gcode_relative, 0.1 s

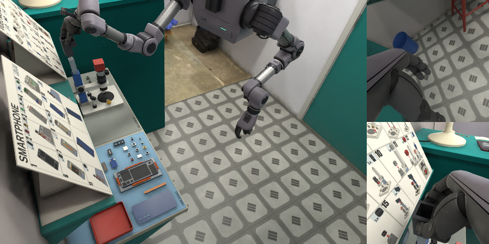R 621 -377 1248, 48 -12 -87, -26 -97 -2, 30, tips 14 23 124, 22 68 125, 5 68 125, -12 43 56, -28 40 51. L 80 304 829, -33 10 -94, -94 7 34, 79, tips 15 0 124, 25 -93 125, 5 -94 126, -11 -40 66, -27 -38 59. Base. Camera 984 699 1857, -50 -47 -73, -72 69 5

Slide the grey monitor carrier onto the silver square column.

T1 G91 G1 X-0.3 Y0.6 Z-1.4 A0.0 B0.0 C0.0 S15.2
T2 G91 G1 X0.0 Y0.0 Z0.0 A0.0 B0.0 C0.0 S78.8
